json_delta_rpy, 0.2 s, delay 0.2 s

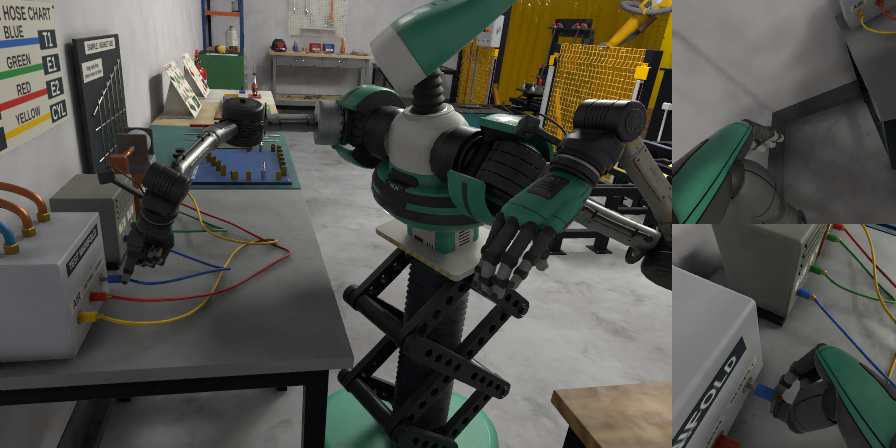R 649 -147 54, 47 15 -87, -32 -89 -32, 0, tips 15 36 124, 19 57 125, 6 44 65, -9 41 58, -21 40 52. L 261 402 232, 0 0 -100, -100 0 0, 96, tips 15 12 123, 21 -106 124, 4 -106 125, -13 -107 122, -28 -104 102. Base. Camera 775 761 520, -51 -78 -38, -85 53 5

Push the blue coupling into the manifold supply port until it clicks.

{"right": {"position": {"x": 3.1, "y": -1.0, "z": -0.1}, "ring": {"ring_x": -1.0, "ring_y": 0.9, "ring_z": -0.9}, "little": {"little_x": -0.5, "little_y": 1.1, "little_z": -1.1}}, "base": {"forward": -0.4, "left": 0.1, "turn_left": 0.0}}
